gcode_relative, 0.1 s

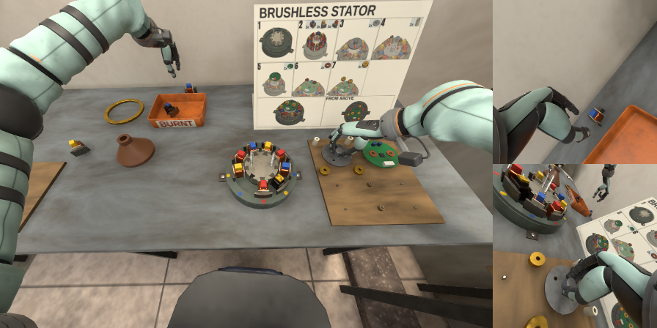R 497 -222 876, 0 0 -100, 65 76 0, 12, tips 14 27 104, 20 51 105, 6 52 105. L 742 266 951, -1 -1 -100, -100 4 1, 17, tips 13 -19 105, 13 -60 105, 5 -37 62. Base. Head 3 41. Camera 216 5 1230, 54 4 -84, 6 -100 -2

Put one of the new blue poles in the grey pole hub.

T1 G91 G1 X0.0 Y0.0 Z0.0 A0.0 B0.0 C0.0 S0.1
T2 G91 G1 X10.5 Y-3.8 Z-8.5 A0.0 B0.0 C3.3 S17.0
